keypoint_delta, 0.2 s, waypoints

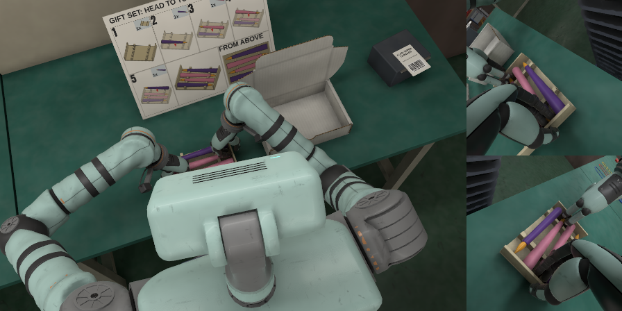R -60 1032 506, 26 96 9, -91 27 -32, 14, tips 13 26 104, 18 52 105, 4 52 105. L -210 1034 427, -26 96 -9, -91 -28 -32, 13, tips 13 -27 104, 18 -52 105, 3 -52 105. Base. Camera 1065, -5 90 43, 100 5 0

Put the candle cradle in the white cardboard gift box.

R500501500505499502497501499t500499501i500500500m500500500 L500501500504502501496500498t499501500i500500500m500501500 B500500500
